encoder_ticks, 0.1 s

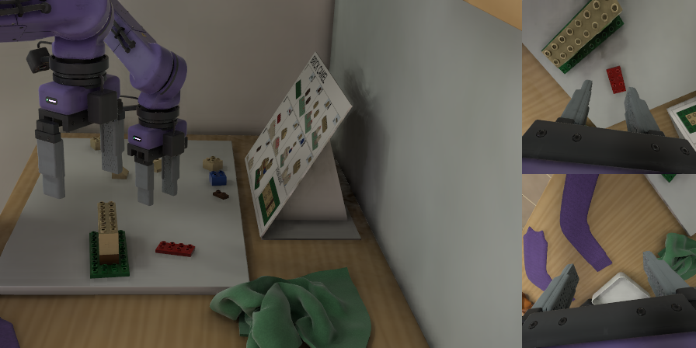R joints 159 55 35 106 88 109 -148, 454 -318 281, 0 0 -100, 56 83 0, 94. L joints 134 -12 30 78 2 -67 18, 524 -10 129, -1 0 -100, 63 78 0, 48. Torso joints 703. Base. Camera 617 -1268 662, 6 93 -37, 100 -5 5
3857,2679,2442,3251,3051,3285,361,94,3574,1907,2394,2938,2076,1281,2254,48,703,0,0,2048

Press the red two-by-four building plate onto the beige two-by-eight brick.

3856,2679,2442,3250,3051,3285,361,94,3530,1887,2362,2874,2096,1270,2368,49,703,0,0,2048
